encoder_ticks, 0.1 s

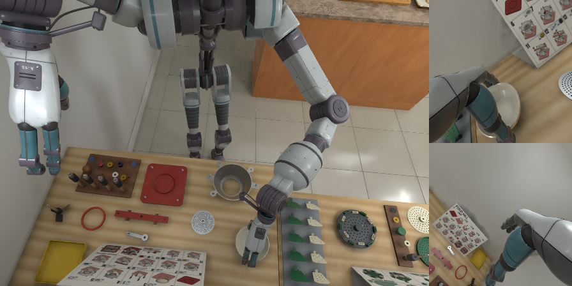R joints -1 127 38 105 97 -78 35, 603 -400 686, -5 -27 -96, 100 -8 -3, 119, tips 21 -14 152, 30 130 154, 6 130 155. L joints 68 31 -71 86 42 -56 35, 784 43 49, -1 -1 -100, -92 38 0, 119, tips 22 15 150, 30 -132 153, 6 -127 154. Torso joints 543. Base. Camera 910 -154 1113, -49 11 -87, 17 99 3
2036,3496,2484,3242,3157,1157,2449,119,21,-14,152,30,130,154,6,130,155,2825,2404,1242,3032,2524,1413,2444,119,22,15,150,30,-132,153,6,-127,154,543,0,0,2048

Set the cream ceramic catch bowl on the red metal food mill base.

2036,3496,2484,3242,3157,1157,2449,119,21,-13,152,30,130,154,6,130,155,2828,2404,1244,3035,2527,1408,2444,109,21,5,152,30,-122,155,6,-119,155,543,0,0,2048
